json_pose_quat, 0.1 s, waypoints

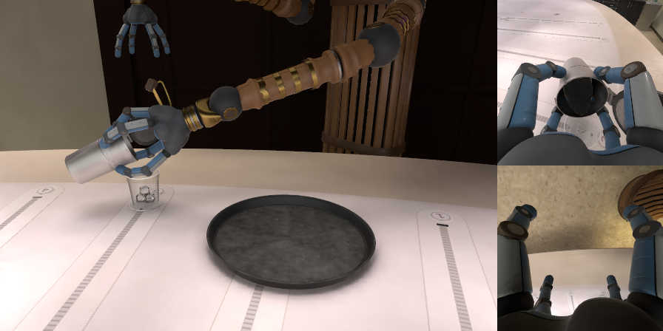R 660 -574 1321, 0 0 -100, 0 100 0, 195, tips 0 -110 179, 109 0 179, 0 109 179, -109 0 179. L 1079 91 1154, 79 -50 -36, -13 -70 70, 76, tips 0 48 178, 49 0 178, 0 -47 178, -47 0 178. Camera 1405 945 1442, -61 -71 -36, -76 66 -1
{"right": {"position": [0.660, -0.574, 1.321], "rotation": [0.001, 0.000, -1.000, 0.000], "gripper": 0.195, "thumb": [0.000, -0.110, 0.179], "index": [0.109, 0.000, 0.179], "middle": [0.000, 0.109, 0.179], "ring": [-0.109, 0.000, 0.179]}, "left": {"position": [1.079, 0.091, 1.154], "rotation": [0.370, 0.816, 0.117, 0.428], "gripper": 0.076, "thumb": [0.000, 0.048, 0.178], "index": [0.049, 0.000, 0.178], "middle": [0.000, -0.047, 0.178], "ring": [-0.047, 0.000, 0.178]}}

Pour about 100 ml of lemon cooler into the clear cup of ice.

{"left": {"position": [1.077, 0.092, 1.154], "rotation": [0.379, 0.805, 0.113, 0.441], "gripper": 0.062, "thumb": [0.000, 0.019, 0.165], "index": [0.007, -0.001, 0.158], "middle": [0.003, -0.007, 0.158], "ring": [-0.008, 0.005, 0.159]}}
